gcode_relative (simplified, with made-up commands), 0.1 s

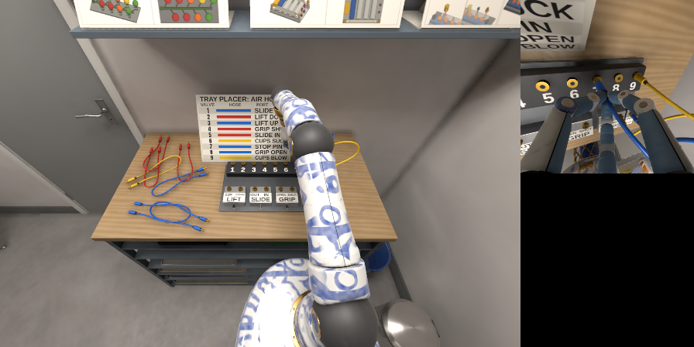R 653 -6 115, -9 -33 -94, -44 -83 34, 5, tips 0 -11 147, 9 6 148, -9 5 148. Base. Head 0 50. Camera 17 151 734, 64 0 -77, 0 -100 0

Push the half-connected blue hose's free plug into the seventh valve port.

G91 G1 X-0.3 Y0.3 Z-0.8 A0.0 B0.0 C0.0 S0.0
M100 (thumb) 0.0 1.4 0.1
